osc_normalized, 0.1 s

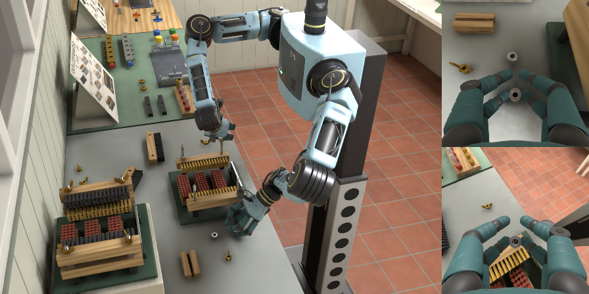R 303 -117 167, -36 -61 -71, -86 51 -1, 13, tips 19 -15 131, 19 15 131, -19 15 131, -19 -15 131. L 352 204 28, 71 0 -71, 0 -100 0, 7, tips 19 11 129, 19 -11 129, -19 -15 130, -19 16 131. Base. Camera 632 1227 1115, -19 -78 -59, -97 24 -1

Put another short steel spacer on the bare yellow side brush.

[-0.001, 0.000, -0.023, 0.000, 0.000, 0.000, 0.76, 0.000, 0.000, 0.000, 0.000, 0.000, 0.000, 0.000, 0.000, 0.000, 0.000, 0.000, 0.000, -0.001, 0.000, 0.014, 0.000, 0.000, 0.000, 0.77, 0.000, 0.000, 0.000, 0.000, 0.000, 0.000, 0.000, 0.000, 0.000, 0.000, 0.000, 0.000, 0.000, 0.000, 0.000]
